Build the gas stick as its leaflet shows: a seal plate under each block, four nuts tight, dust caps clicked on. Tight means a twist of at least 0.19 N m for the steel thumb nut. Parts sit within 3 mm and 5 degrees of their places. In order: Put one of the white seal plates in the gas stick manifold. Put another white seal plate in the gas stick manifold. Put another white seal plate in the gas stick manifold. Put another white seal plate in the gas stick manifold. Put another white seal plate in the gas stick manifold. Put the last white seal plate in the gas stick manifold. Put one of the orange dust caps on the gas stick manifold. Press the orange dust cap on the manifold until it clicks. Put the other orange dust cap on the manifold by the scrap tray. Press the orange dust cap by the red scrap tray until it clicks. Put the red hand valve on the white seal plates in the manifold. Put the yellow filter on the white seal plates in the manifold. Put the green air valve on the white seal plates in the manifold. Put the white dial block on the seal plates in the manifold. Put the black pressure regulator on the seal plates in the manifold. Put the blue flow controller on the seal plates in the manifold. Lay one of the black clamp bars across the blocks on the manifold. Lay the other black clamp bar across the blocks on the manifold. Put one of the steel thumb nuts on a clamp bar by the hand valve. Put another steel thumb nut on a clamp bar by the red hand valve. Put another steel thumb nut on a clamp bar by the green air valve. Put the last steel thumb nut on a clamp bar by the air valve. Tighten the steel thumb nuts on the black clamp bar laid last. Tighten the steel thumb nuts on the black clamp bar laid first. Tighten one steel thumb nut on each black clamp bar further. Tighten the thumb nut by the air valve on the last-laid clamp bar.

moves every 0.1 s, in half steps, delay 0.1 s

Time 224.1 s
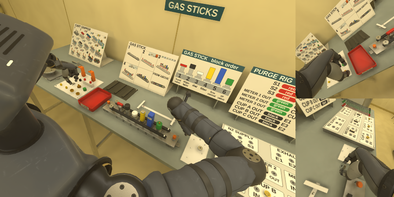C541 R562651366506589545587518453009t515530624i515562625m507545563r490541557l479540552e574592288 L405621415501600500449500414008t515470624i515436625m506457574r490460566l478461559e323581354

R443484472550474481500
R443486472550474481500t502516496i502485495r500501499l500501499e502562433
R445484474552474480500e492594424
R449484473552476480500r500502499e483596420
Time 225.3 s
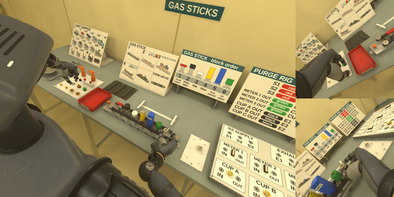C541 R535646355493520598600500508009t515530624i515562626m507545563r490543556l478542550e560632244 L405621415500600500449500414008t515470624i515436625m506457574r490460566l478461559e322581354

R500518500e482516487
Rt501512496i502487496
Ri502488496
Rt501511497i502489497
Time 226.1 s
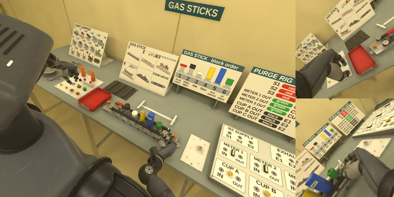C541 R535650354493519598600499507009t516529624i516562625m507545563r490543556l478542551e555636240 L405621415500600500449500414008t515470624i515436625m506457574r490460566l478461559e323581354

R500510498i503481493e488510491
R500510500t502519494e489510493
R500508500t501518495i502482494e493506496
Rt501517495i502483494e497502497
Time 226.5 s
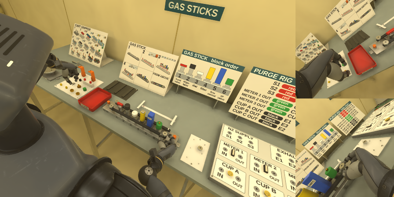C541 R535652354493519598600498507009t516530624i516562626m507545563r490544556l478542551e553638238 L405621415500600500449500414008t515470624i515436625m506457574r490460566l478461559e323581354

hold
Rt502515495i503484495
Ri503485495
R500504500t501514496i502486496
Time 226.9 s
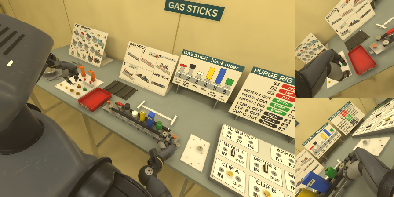C541 R535652354493519598600498507009t515530624i516562626m507545563r490544556l478542551e553638238 L405621415500600500449500414008t515470624i515436625m506457574r490460566l478461559e323581354

R500508500e491508496
R500510500t501507498i501493498e487508493
Rt501500500i501500500e493504496
Rt500499500i501501500
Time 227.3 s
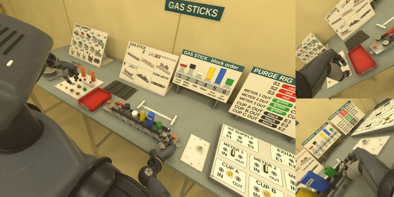C541 R535654354493519598600498507010t516529624i516563626m507545563r490544556l478542551e551639237 L405621415501600500449500414008t515470624i515436625m506457574r490460566l478461559e323581354

Rt499497500i500503500
Rt499497500i499503500
Rt499495500i499506500m500499503r500499502l500499501
Rt500497500i500504500m500498506r500498506l501498505
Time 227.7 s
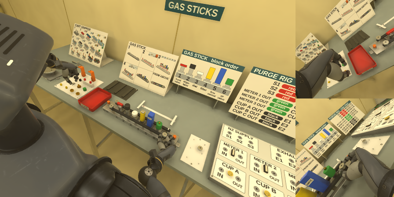C541 R535654354493519598600498507015t516526624i516566626m507545563r490543556l478542551e551639237 L405621415500600500449500414008t515470624i515436625m506457574r490460566l478461559e323581354

Rt500499500i500502499m500498507r500499504l500499503
Rm499499507r500497504l501499505
Rm499500505r500498504l501499504
R500488500m500500502r500499505
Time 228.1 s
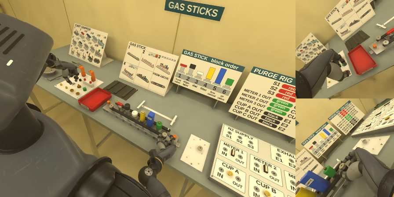C541 R535654354493519598600498507017t515524624i515569625m506543572r490540562l478540557e551639237 L405621415500600500449500414008t515470624i515436625m506457574r490460566l478461559e322581354

R500464500498500500500m500501502l500499502e498500493
R509452498493496496500t500498500i500502500l500500501e503490486
R521454497483490492500r500500501e521468482
R538470495473484485500e547434483
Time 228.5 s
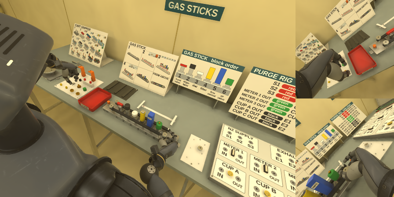C541 R537645354490526596599496511020t515523624i516571625m506544574r490540566l478539559e553636235 L405621415501600500449500414008t515470624i515436625m506457574r490460566l478461559e322581354

R553492494462478478500
R562510492456474477500
R566514491452474476500
R566516491453474474500
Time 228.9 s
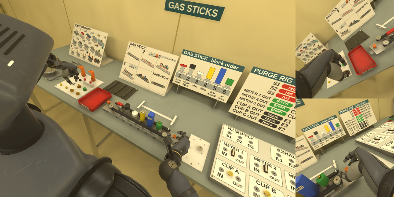C541 R550647352481556581594486532021t515522624i516571625m506544574r490540566l478539559e566613233 L406621415500600500449500414008t515470624i515436625m506457574r490460566l478461559e322581354

R564516493453474474500
R563516495453474474500
R563516495451472474500
R561518494450472476500
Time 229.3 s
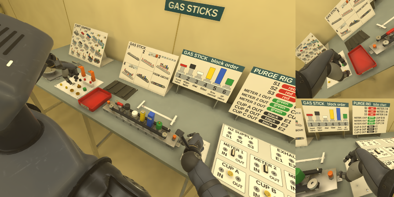C541 R564652350482584551582484555021t515522624i516571625m506544574r490540566l478539559e570602234 L405621415500600500449500414008t515470624i515436625m506457574r490460566l478461559e322581354

R559518494452472476500
R557520495453472474500
R556520497453472474500
R548518497460476478500
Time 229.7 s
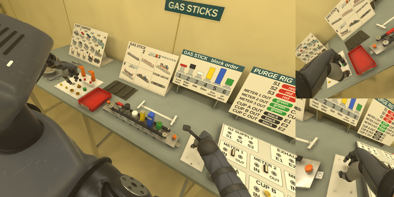C541 R577657348492598516566493575021t515522624i516571625m506544574r490540566l478539559e572603241 L405621415500600500449500414008t515470624i515436625m506457574r490460566l478461559e323581354

R536514496469482484500
R521508497480490489500
R509504498
hold
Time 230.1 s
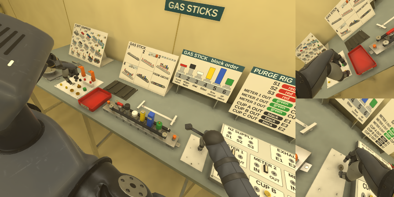C541 R583659347499600500559500581021t515522624i516571625m506544574r490540566l478539559e573605246 L405621415500600500449500414008t515470624i515436625m506457574r490460566l478461559e323581354

hold
hold
R500512500 L523512497500496500500t500509500i499491500
R500522500 L551526494500494500500t500517500i499483500
R500526500 L577538490500490500500t500524500i500476500
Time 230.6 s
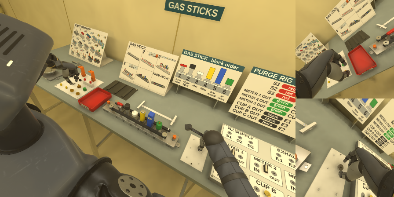C541 R583660346500600500559500581021t515522624i516571625m506544574r490540566l478539559e573606246 L409623414501600500451500413014t515474624i515432625m506457574r490460566l478461559e325582360

R502522500t500505500i500497500 L592544487500488500500t500521500i500480500
R502514500500498500500i500490500 L600548485500486500500
Rt500505500 L600550485500486502500i500495500
Rt500504500i500496500 L598548487502486500500
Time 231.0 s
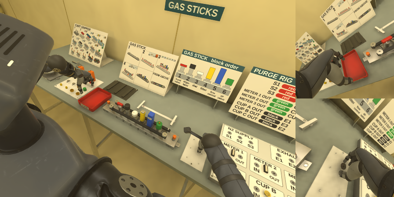C541 R583664346500600500558500581014t515526624i516566625m506544574r490540566l478539559e573607246 L429632411500600499459500409049t515497625i515409625m506457574r490460566l478461559e341590381

Rt500501500 L598548487502486500500
Rt501513496i502488496m500500499r500500499l500500499 L598548485500488500500e613544569
Rt502525491i504475490m500500497r500500497l501500497 L594544486500488500500
Rt504533486i506467484 L575536489500490500500
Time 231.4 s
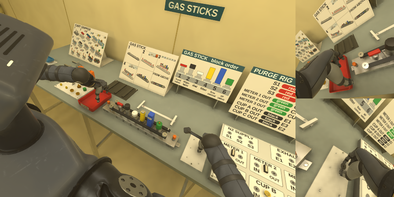C541 R583664346500600500558500581011t515528624i516564625m506544574r490540566l478539559e573607246 L448642409500600500467500405051t515498624i515408626m506457574r490460566l478461559e358598394

Rm500500497r500500497 L551526492500494500500
Rm500500497r500500497l501501498 L526512496502496500500
R496494499m500500497l501500498 L507504498
R493476502500502500500i506469485m500500497r500500497l500500498
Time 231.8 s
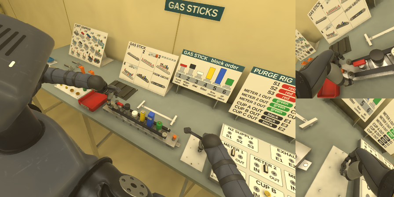C541 R583664346500600500558500581008t515530624i515562625m506544570r490540562l479540556e573607246 L460648407500600500473500404051t515498624i515408626m506457574r490460566l478461559e374603399

R485456509500504500500i506470486m500500497r500500497l500500498
R455452524500508500500t504529488i505471487m500500497l500500498e505504530
R423458539500514500500t504528489i505472488m500500497r500501498l500501498e505522557
R406462547500516500500t504526490i504473489m500500497r500501498e501534579
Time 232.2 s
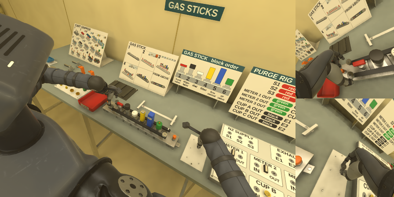C541 R576656350500600500562500578008t514530624i516562625m506544566r490540559l479540553e574609252 L460648407500600500473500404051t515498624i515408626m506457574r490460566l478461559e374603399

R406462549500516500500l500501499
R406462547498518500500t506524491i503475489m500501498r499501499l500501499
R407462545498518500500t507522492i500477490
R411468544500516500500t508520493i500479491r500501499l500501499
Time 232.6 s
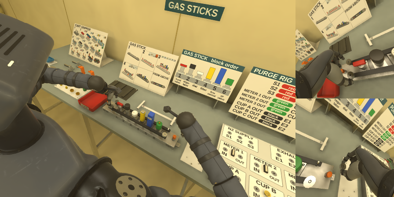C541 R558649359500600500571500571008t512531623i519562625m506545563r490541557l478541552e572615268 L460648407500600500473500404051t515498624i515408626m506457574r490460566l478461559e374603399

R423482539500512500500t506519494i503481493r500501499
R451508525498508500500t502519494r500502499
R481526510t501520494e489510518
R496522501t501521493i504480492e499504498
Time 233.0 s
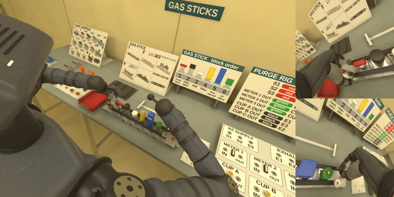C541 R541646367500600500577500563010t518529624i515562625m507545563r490543556l478542551e567620287 L460648408500600500473500404051t515498624i515408626m506457574r490460566l478461559e374603399

Rt502523492i504479491
Ri504478491
R500500500t502525491i503476490
Rt503527490i503475489
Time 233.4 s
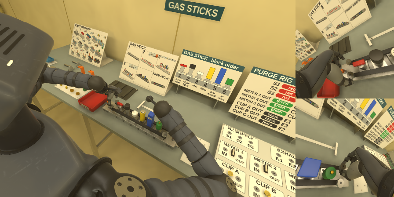C541 R541648367500600500577500563009t516529624i518562625m507545563r490543556l478542551e567621287 L460648407500600500473500404051t515498624i515408626m506457574r490460566l478461559e373603399

Ri502474488
Ri502474488
R500502500501500496500i505475489
R500502500
